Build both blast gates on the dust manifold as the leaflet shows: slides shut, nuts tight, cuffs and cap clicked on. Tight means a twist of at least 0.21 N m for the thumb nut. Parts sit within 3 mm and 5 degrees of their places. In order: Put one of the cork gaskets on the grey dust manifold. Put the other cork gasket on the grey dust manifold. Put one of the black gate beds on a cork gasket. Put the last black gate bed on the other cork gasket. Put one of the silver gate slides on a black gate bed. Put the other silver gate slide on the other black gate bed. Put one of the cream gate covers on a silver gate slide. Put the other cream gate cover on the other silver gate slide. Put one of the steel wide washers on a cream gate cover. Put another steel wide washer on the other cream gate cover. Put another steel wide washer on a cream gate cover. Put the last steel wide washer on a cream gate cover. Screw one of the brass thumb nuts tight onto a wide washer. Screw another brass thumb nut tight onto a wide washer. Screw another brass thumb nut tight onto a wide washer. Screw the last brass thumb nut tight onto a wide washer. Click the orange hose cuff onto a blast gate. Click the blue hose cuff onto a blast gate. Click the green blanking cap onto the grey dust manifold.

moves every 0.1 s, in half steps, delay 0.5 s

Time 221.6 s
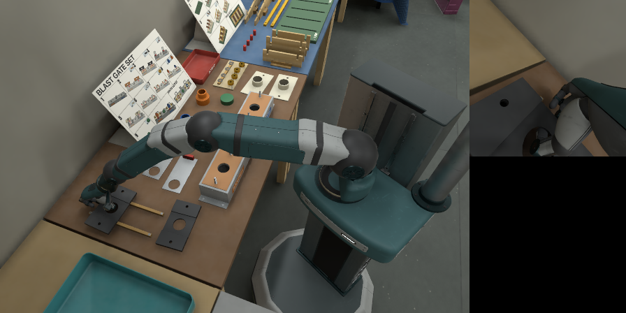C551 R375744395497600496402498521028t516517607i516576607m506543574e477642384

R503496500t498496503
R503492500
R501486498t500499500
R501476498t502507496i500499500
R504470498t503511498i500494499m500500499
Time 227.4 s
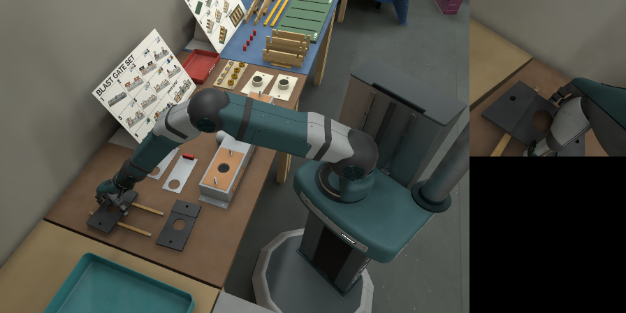C551 R387738392490598481409499542058t515497625i515598625m506543573e481625384

R500500500m500500497
R500498500
R500484500m500500497
R500470500
R500462500
R500466500m500501498
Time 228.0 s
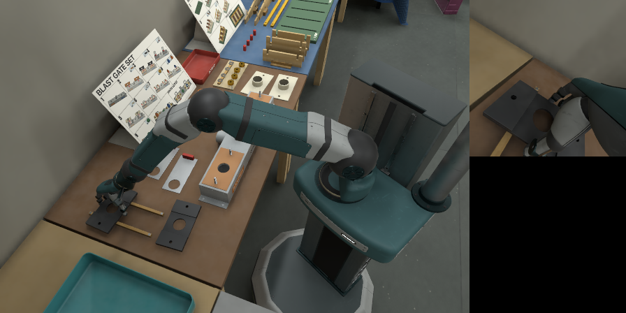C551 R387738392490598481409499542057t515499625i515598625m506543568e481625384

R500478500
hold
hold
hold
R515486507
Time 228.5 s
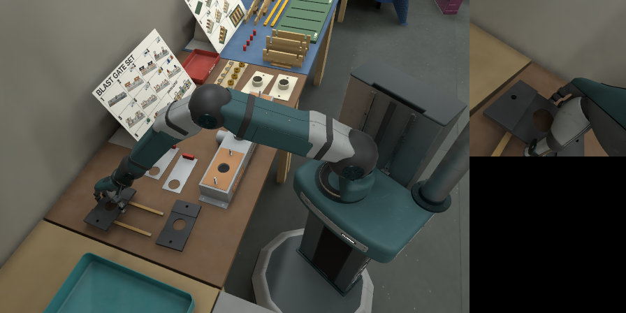C551 R387733392489598481409499542057t515499625i515598625m506544564e483620384

R534474518500502500500
R561464533500506500500
R587462546500510500500
R606462554501512498500
R616462560501514498500
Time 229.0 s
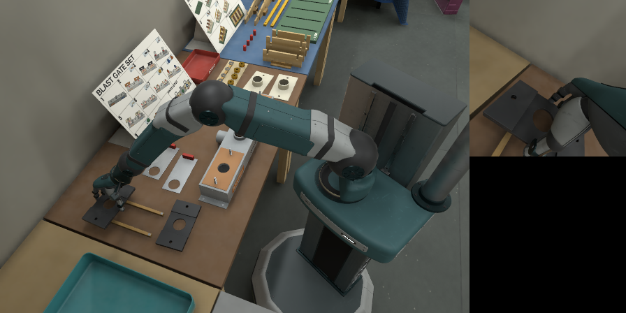C551 R387731392490598481409499542058t515499625i515598625m506545563e483618384

R618460562501514498500
R621460564501516498500
R621462564500518497500
R619462563500520497500
R615462562501520498500
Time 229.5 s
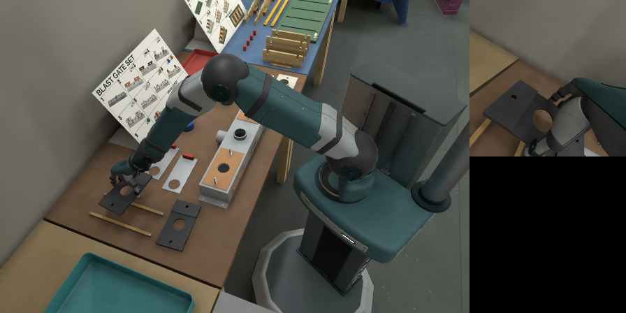C551 R407722403488598482413498549058t515499625i515598625m506545563e495600389

R608466558503518497500
R585474548501516496500
R561482536500512497500
R533490520
R512496510
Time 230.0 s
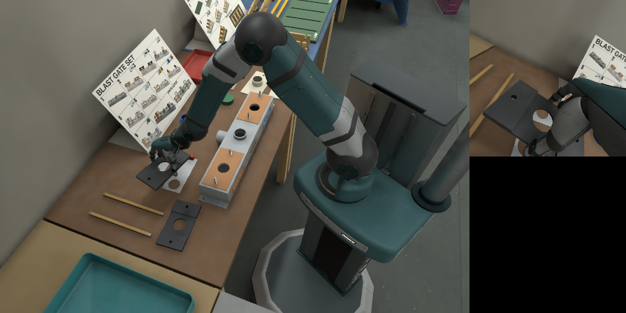C551 R439711418485598485422498562058t515499625i515598625m506545563e514584393

hold
R500500503500500500500
hold
hold
B499500501
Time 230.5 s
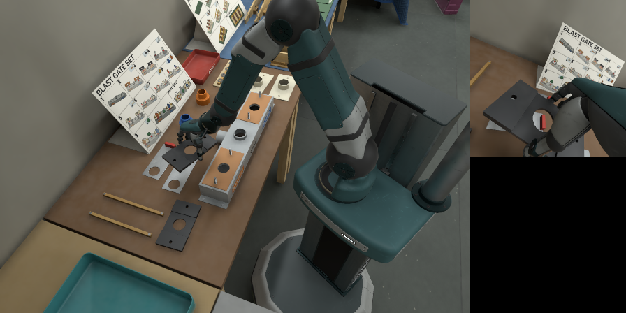C551 R455706427485598487429498570058t515499625i515598625m506545563e523579394

B493500508
B481500520
R503498500 B466499537
B454498552
B445497561
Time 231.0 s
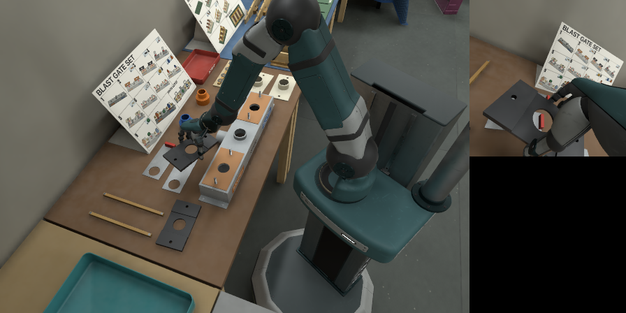C551 R455706427485598488429498570058t515499625i515598625m506545563e523579394

B440496566
R500500500 B437495568
B439496565
B444496558
B453497550
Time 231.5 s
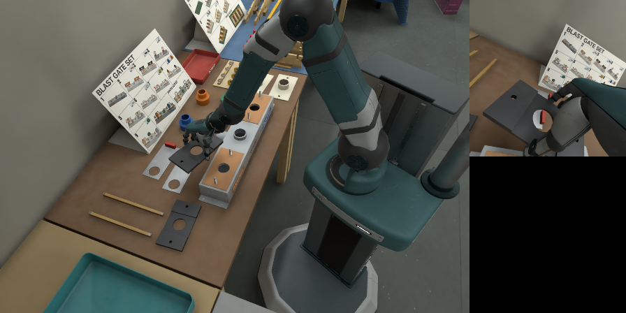C551 R462706425486598486422498562058t515499625i515598625m506545563e535579400

B464498537
B477498522
R498500499
R497500500
hold
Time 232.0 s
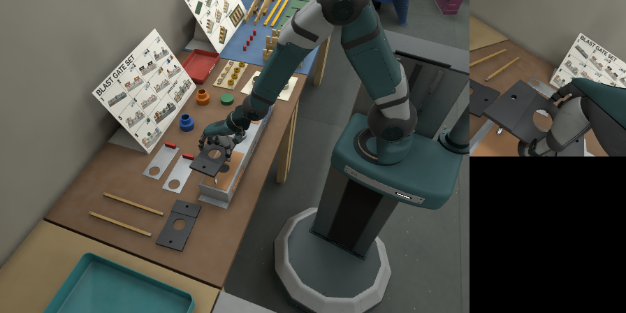C551 R477706421490598483409498542058t515499625i515598625m506545563e553579413

R500498500
hold
hold
hold
hold
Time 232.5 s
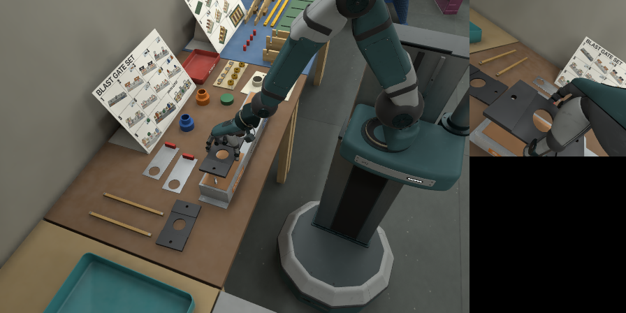C551 R481706420491598483407498537058t515499625i515598625m506545563e556579416

R500512503 B500500500
R502524504
R500530503
R500526503500500500500
R502514501
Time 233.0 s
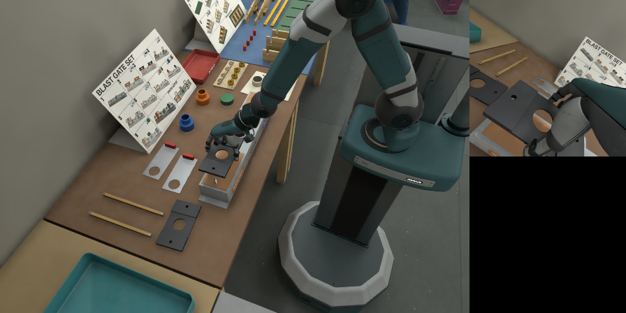C551 R481706421491598483407498538058t515499625i515598625m506545563e556579416

hold
hold
hold
R499508502
R497518500
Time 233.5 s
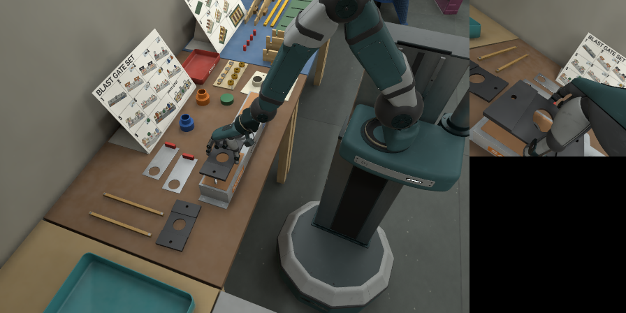C551 R481712421491598483407498538058t515499625i515598625m506545563e551582417

R498520499
R498514499
R500506500
hold
hold
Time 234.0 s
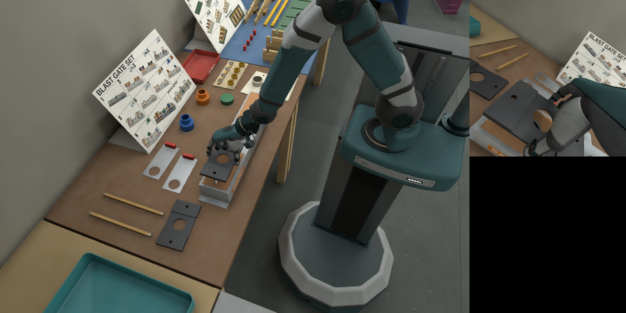C551 R481714421491598483407498538058t515499625i515598625m506545563e549583418

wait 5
R503500500
hold
hold
hold
hold
R498500499
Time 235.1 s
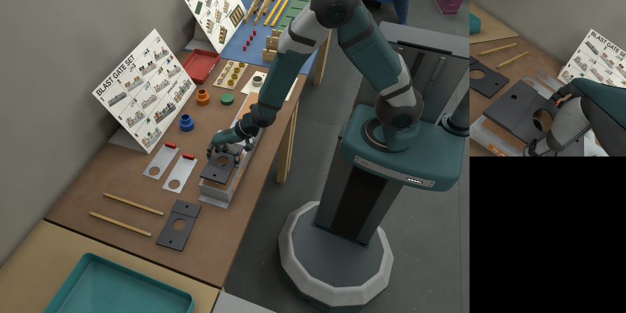C551 R481716421491598483407498538058t515499625i515598625m506545563e548585418

hold
R498504499
R500508500
R500510500
R500508500
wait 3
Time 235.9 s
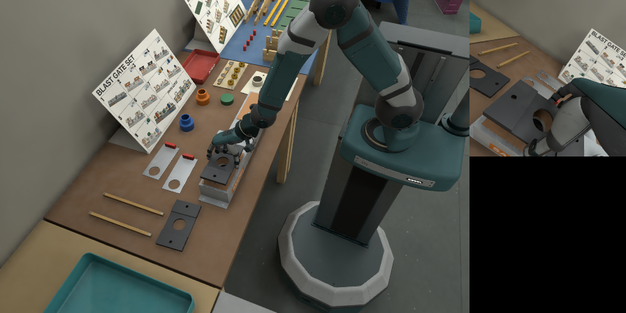C551 R481717421491598483407498538058t515499625i515598625m506545563e547585418

R500510500
R500522500
R500526500
R502522501
R502512501
hold
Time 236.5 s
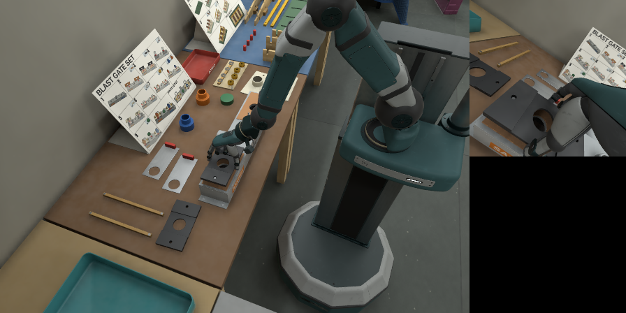C551 R481718421491598483407498538058t515499625i515598625m506545563e546586418

R500500500
hold
Rt500515501i500485502
Rt500505501i500495501
Rt500499500i500501500
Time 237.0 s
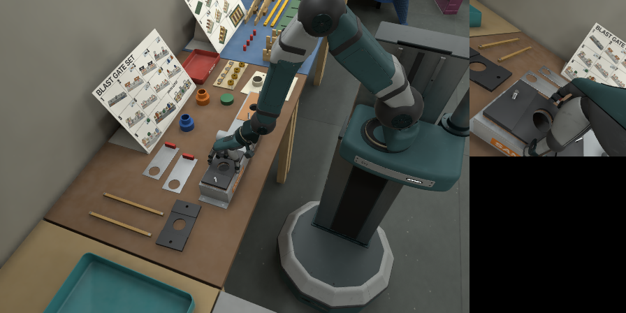C551 R481724421491598483407498538058t515499625i515598625m506545563e542590419

Rt500497500i500503500
Rt500495500i500504499
Rt500490498i500506498m500499505
Ri500504499m500500506
Rt500496499m500500507
Rm500500506
Rm500499505
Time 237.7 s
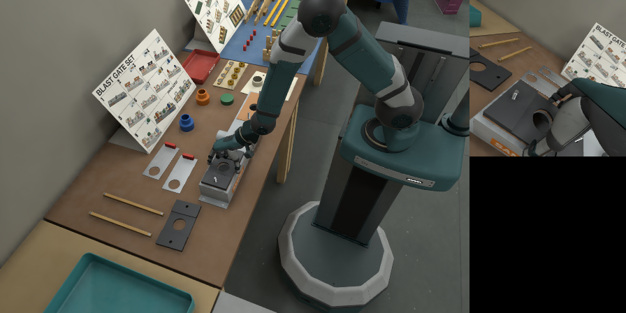C551 R481724421491598483407498538064t515494625i515602625m506545563e542590419

Rm500500503
hold
hold
hold
hold
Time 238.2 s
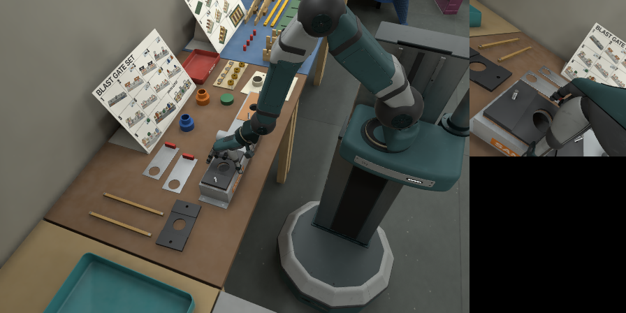C551 R481724421491598483407498538072t515487623i515606624m506543573e542590419

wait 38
R500498500
R500494500
R497480497
R491462492t500501500i500499500
R468450476496498502500
R441450456493496502500
R416468438490496502500
R404488428489496504500
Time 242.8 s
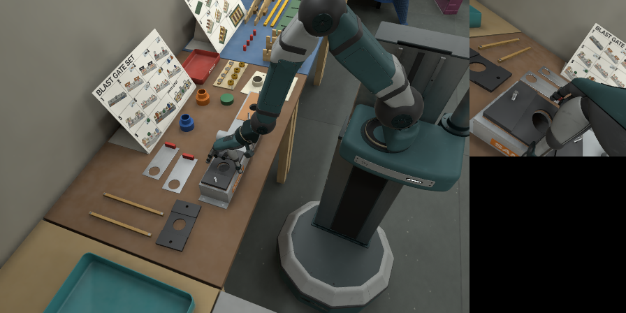C551 R480722421491598483407498538072t515487623i515606624m506544574e543589418

R402504426489498504500t500501501i500500501
R411514431489498504500
R439526452
R466534472496500502500
R486524488
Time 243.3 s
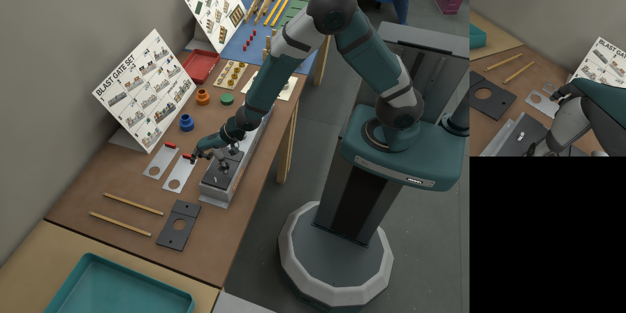C551 R464713409490597477406498535071t515488623i515605624m506544574e543588413

R495510496
hold
hold
hold
hold
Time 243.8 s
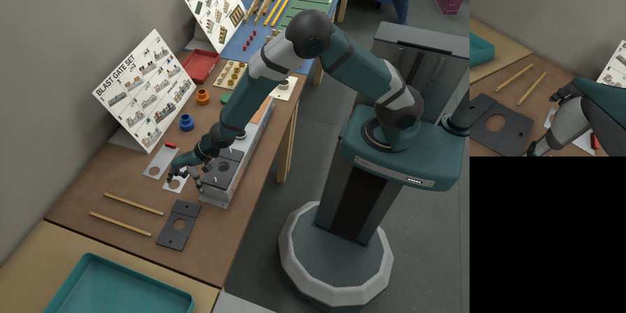C551 R450718398489595471406499535069t515490624i515603625m506544574e534597408

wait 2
B508500503
B522500509
B535500514
B537501516
B527500512
hold
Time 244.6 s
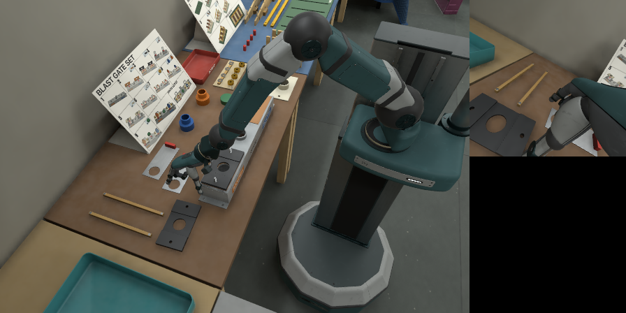C551 R449718398488595471406499535069t515490624i515603625m506544574e534598407

hold
hold
hold
hold
hold
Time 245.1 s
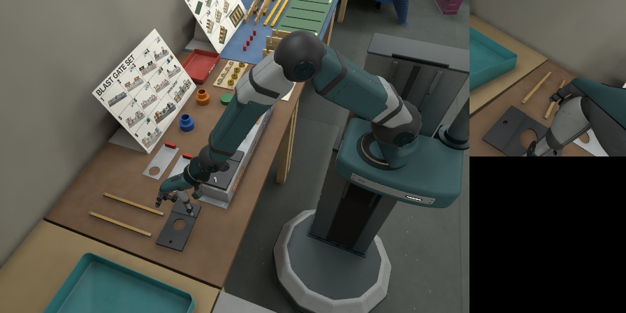C551 R444719378490595471405499531069t515490624i515603625m506544574e528598392

hold
hold
hold
hold
hold
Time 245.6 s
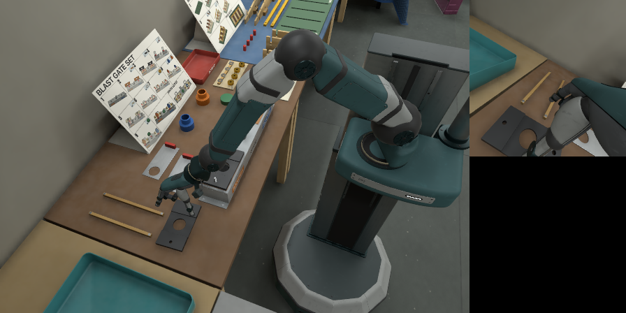C551 R444719379489595471405499531069t515490624i515603625m506544574e528598392

R501514498
R500532497
R500548497
R500556497
R501550498500500500500
R500536500
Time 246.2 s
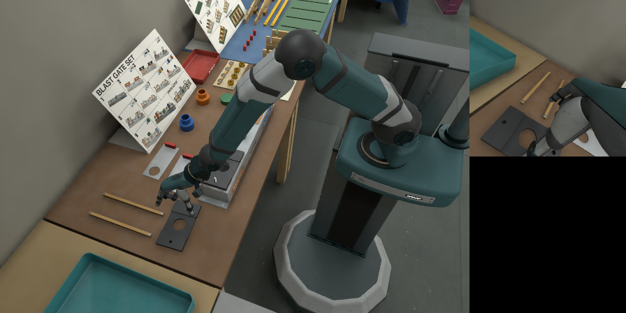C551 R444720379489595471405499531069t515490624i515603625m506544574e528598392

R500518500
hold
hold
hold
hold
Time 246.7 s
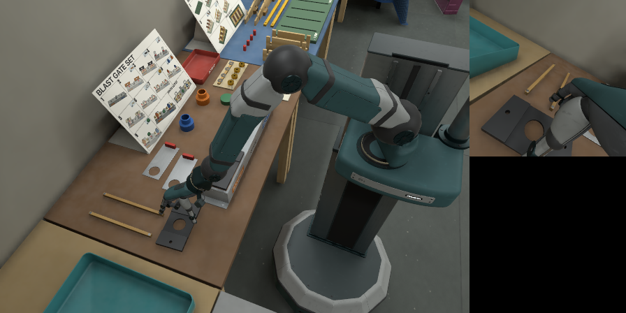C551 R444732378490595471405499531069t515490624i515603625m506544574e522607391

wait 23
R498516499
R497532495
R497538495
R498534499
R502522501
hold
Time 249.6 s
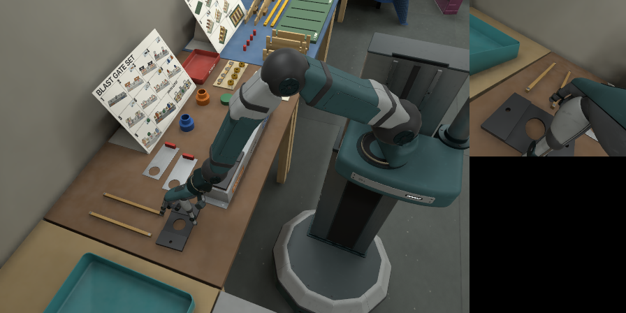C551 R444734378490595471405499531069t515490624i515603625m506544574e521608391

hold
Rt500508501i500494501
Ri500494501
Ri500497500
Rt500503501i500503499
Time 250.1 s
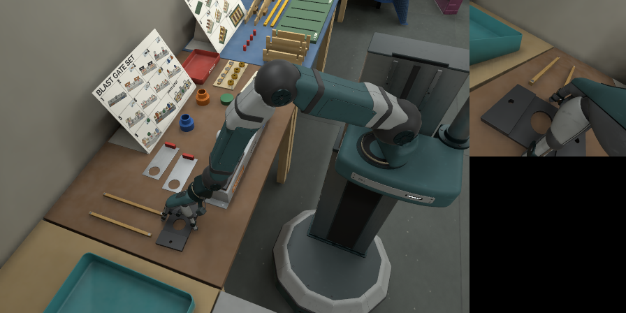C551 R444741378490595470405499531069t515490624i515603625m506544574e518614391

Rt500511502i500496501m500500498
Rt500518503i500488502m500500497
Rt500521502i500485502m500500497
Rm500500497
Rm500500497
Rt500518501m500500497
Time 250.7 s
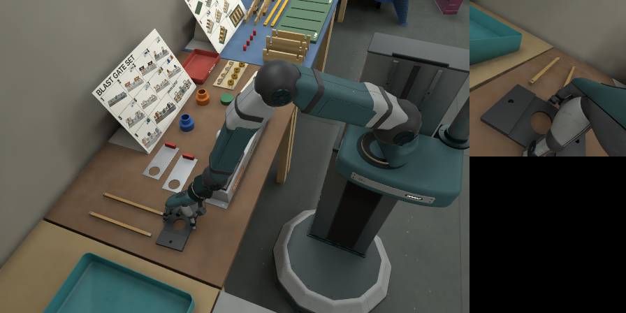C551 R444740378490595470405499531060t515495624i515596627m506544573e518613391

Rm500500497
R499500502
R499486502i501484502m500500497
R500472500
R500466500i501488502m500500497
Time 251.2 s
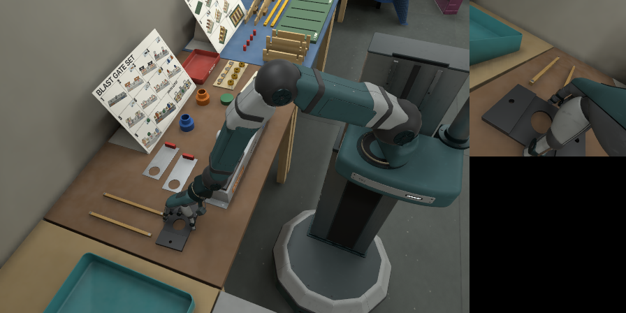C551 R444740377490595470405499531058t515497625i515596627m506544568e518613391

R500468500t500508499i500495499m500501498
R500480500t500506499i500495499
R500508500500500500500t500494499i500515497m500499511
Rt500504499i500512497
Ri500510498
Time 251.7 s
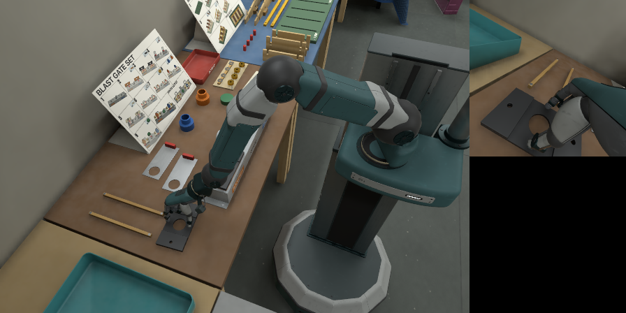C551 R444736377490595470405499531035t515513626i516582629m506544564e520610391

Rt500505499i500500499
Rt500505500i500496500
hold
Rt500502500i500495500
Rt499503500i499495500
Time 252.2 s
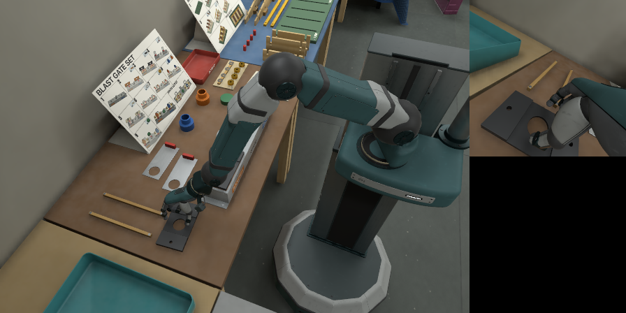C551 R444735377490595470405499531033t516519625i516590626m506543574e520609391

Ri499495500
Rt500503500i500495500
Rt500503500i500495500
Rt500504500i500495500
Ri500495500
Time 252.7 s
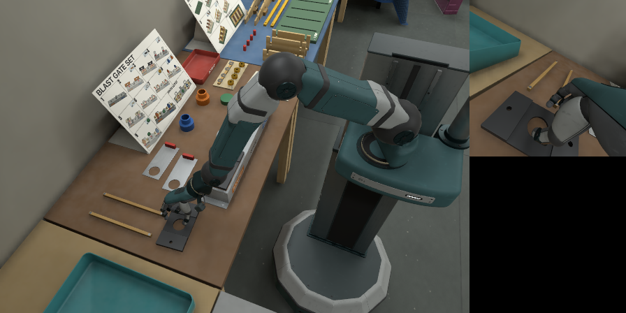C551 R444735378490595470405499531025t515523624i515584626m506543574e520609391

R509498495499500502500t500504500i500495500
R529494487497500503500t500504500i500494500
R540496484496500505500t500504500i500494500
R538508482496500505500t500504500i500494500
R526514488t500504500i500494500
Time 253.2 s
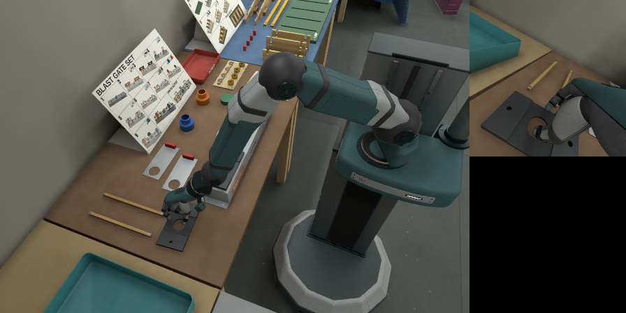C551 R444735378490595470405499531017t515528625i515576626m506543574e520609391

R511510493t500504500i500494500
Rt500504500i500494500
Rt500505500i501494500
R500500500t500505500i501494500
Rt500505500i501494500
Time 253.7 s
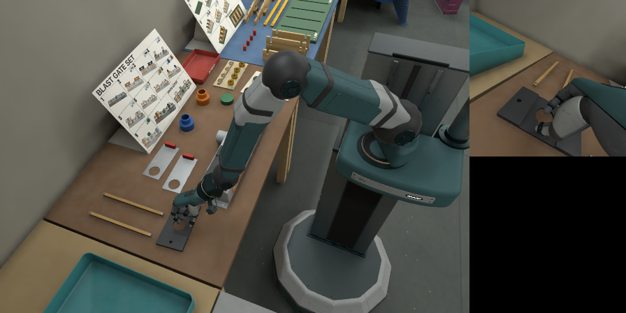C551 R451736374487594468405497531006t515534625i515568626m506543574e521608389

Ri500494500
Rt500501500i500498500
Rt499488502i499513502
Rt499471503i498527502
Rt500458500i499540499
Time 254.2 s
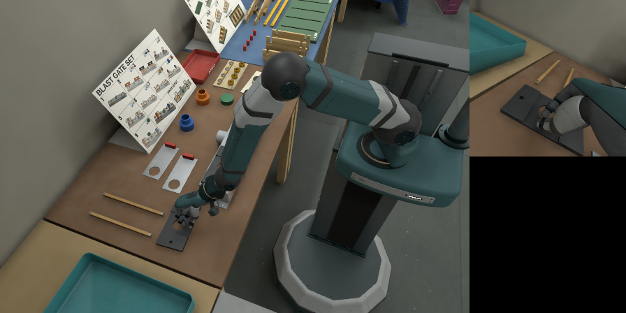C551 R452736374487594468405497531000t516541625i516559626m506543574e521608389

Rt501465498i500532497
Rt501472495i501522495
hold
hold
hold
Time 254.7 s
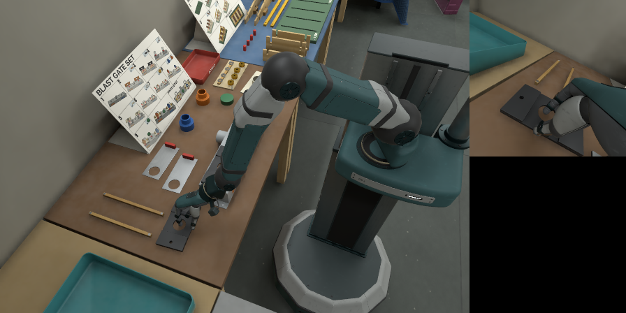C551 R452736374487594468405497531033t515516628i514583628m506543574e521608389

Ri500501500
hold
hold
hold
hold
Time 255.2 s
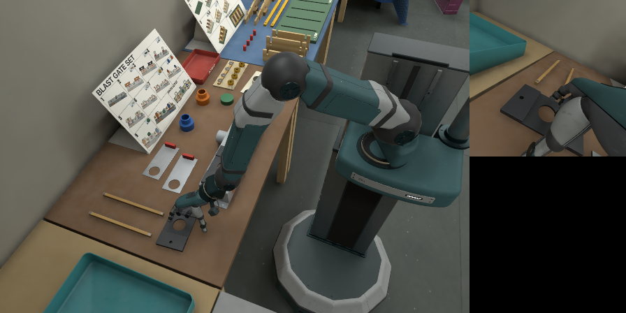C551 R452736374487594468405497531071t516488623i515605623m506543574e521608389

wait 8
Rt499508502i500492502
Rt500516501i500482498
Rt500516498i500483497
Rt500512494i500487488
Rt500510488i501488485
Rt500510485i501489488
Rt501512488i501492494
Rt500505494i500498499
Rt500503498i500498500
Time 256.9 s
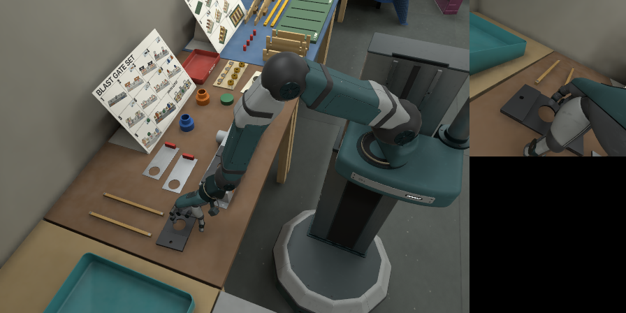C551 R452736374487594468405497531046t516504623i515587622m506543574e521608389

hold
Rt500505499i501494498m500500498
Rt500501500i500498500m500501500
R500502500t501505499i501495499m500500498
R500516500t501500500i500503501m500500501
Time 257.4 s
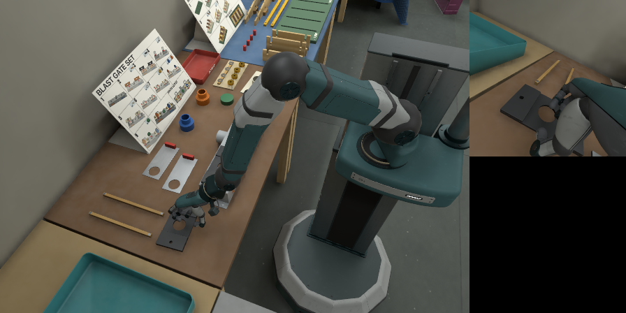C551 R452736374487594468405497531025t516518607i516574608m506543574e521608389

R498530499503498500500
R501538498
R500536500
R500524500
hold
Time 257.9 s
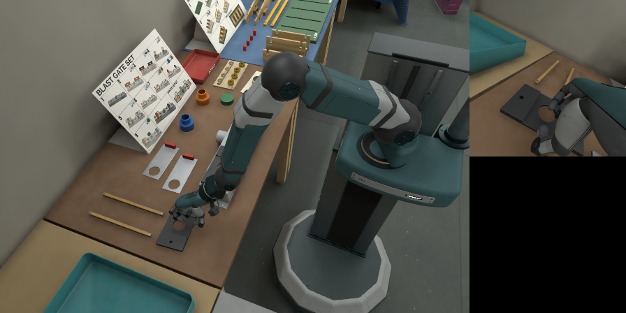C551 R452737374487594468405497531018t517523606i517569607m506544573e521609389

hold
Rt500504500i500495500
Rt500505500
Ri500495500
R500500500500500500500i501495500
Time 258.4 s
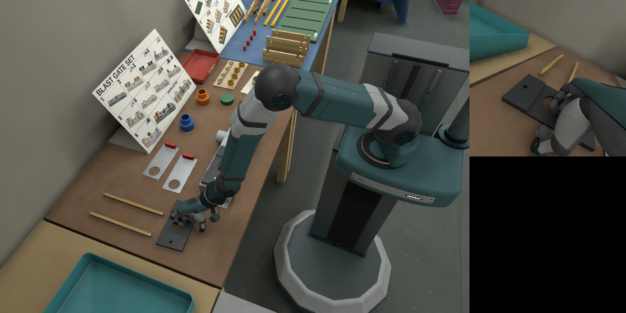C551 R452744374487594469404497529021t517522606i517572608m506544574e517615388

Ri501495500
Rt500502500i500495500
Rt501503500i499500500
Rt501504500i500501500
Rt500503499i501495498m500500499
R500500500t500508497i502488495m500500497
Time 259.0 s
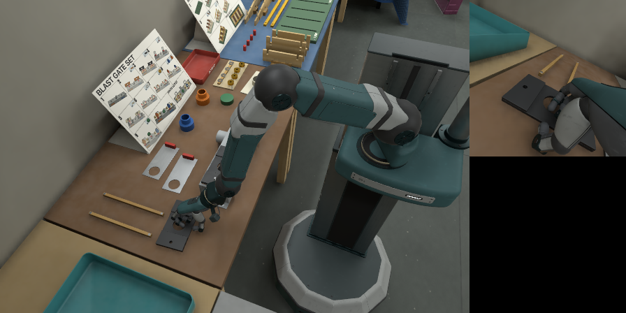C551 R452744374487594469404497529013t517527606i518565608m506544574e517615388

Rt501513494i503484492
Rm500500497
Rt501515493i503484491m500500497
Rm500500497
Rm500500497
R500498500t501513494i503485493m500500497
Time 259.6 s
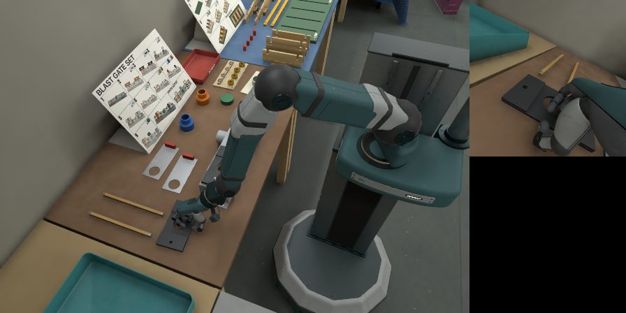C551 R452744374487594469404497529010t517529607i518563608m506544572e517614388

R500484500t500509496i502489495m500500497
R497466500t500506497i502491496m500500497
R482456503m500500497
R462458508500502500500m500501498
R437474510500504500500t500508496i502490495
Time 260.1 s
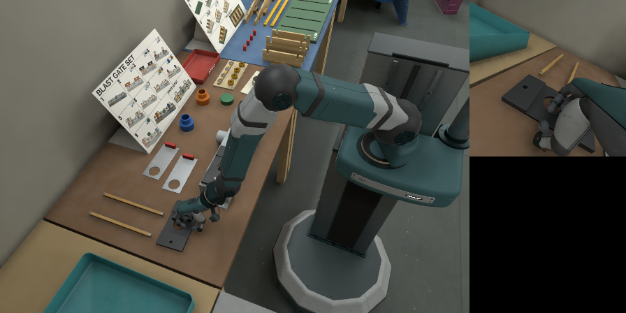C551 R452744374487594469404497529010t518529607i518563608m506544567e518614388

R419488513500504500500t500510495i502488493m500501499
R412498515500504500500t500511494i502487492
R412500515t500512494i502485492
R419500513500504503500t500514493i502484490
R430502512i502483490
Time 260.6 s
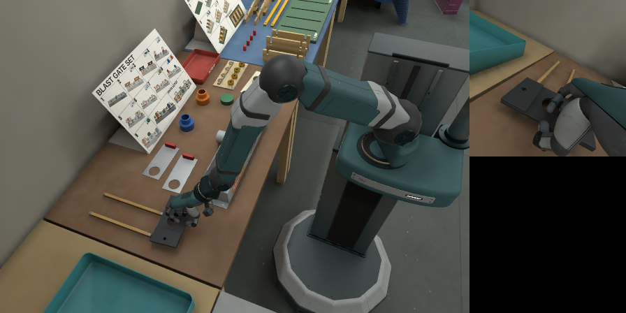C551 R444736375487594469405497531010t518529607i518563609m506544563e520610390

R451510512t501515493
R472518508500502500500
R489524504
R496524502
R500518503
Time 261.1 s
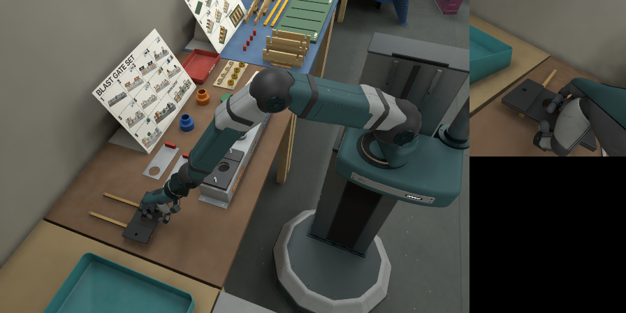C551 R422736378486594469406497534010t518529607i517563609m506545563e514621392

R502508501t501512494i503487492
Rt500505498i501495498
Rt499499500i499501501
Rt499497500i498504500
Rt499495500i499506500
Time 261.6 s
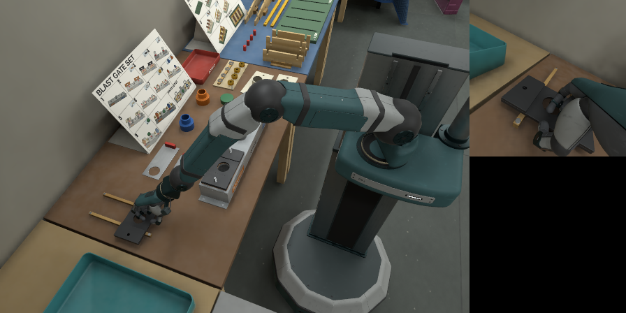C551 R418741379486594469406497534010t518528608i518562609m506545563e512627392

Rt499493499i499510499m500499505
Rt499497499i499506499m500498507
Ri500502499m500498508
Ri500499500m500500506
Rt500501500i500499500m500501504
